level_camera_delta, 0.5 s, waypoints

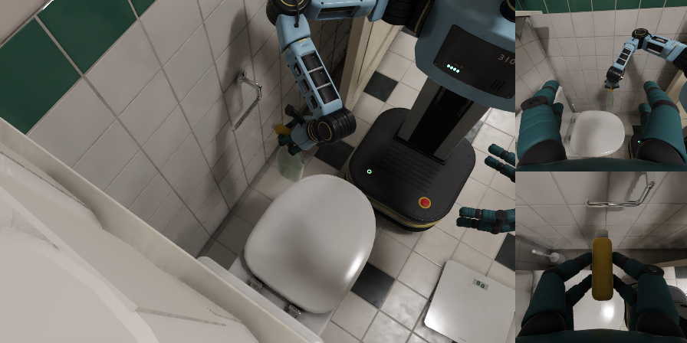R 13 997 514, -47 82 32, 57 1 82, 19, tips 19 -16 130, 19 19 131, -19 17 131, -19 -14 131. L 328 665 236, -82 27 51, 54 5 84, 112, tips 19 66 131, 19 -66 131, -19 -66 131, -19 66 131. Camera 1806, -7 92 38, 100 8 0

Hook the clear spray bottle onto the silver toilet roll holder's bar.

R434489580501501500485t500531482i500454467m500456467r500542468 L500500500500500500500
